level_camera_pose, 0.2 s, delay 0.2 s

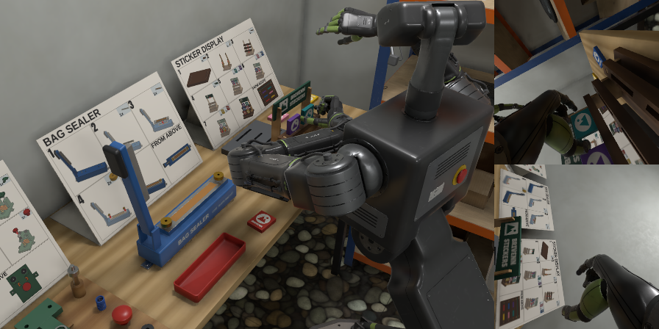R 241 604 1415, -53 57 63, -84 -47 -27, 44, tips 15 6 124, 15 87 126, 6 43 74, -10 40 66, -22 39 60. L 190 801 1321, -75 23 63, -64 1 -77, 41, tips 15 -8 125, 15 -85 126, 6 -44 72, -10 -41 61, -22 -40 56. Base. Camera 946, 0 60 80, 100 0 0
R560651604447557563416453473044t500500500i500500500m500500500r500500500l500500500 L547700580425523563436501423041t500500500i500500500m500500500r500500500l500500500 B500500500

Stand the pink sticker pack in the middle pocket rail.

R557656607455572553413452492044t500499500 L545687570424528558441505420041m500500503r500500504l501501502
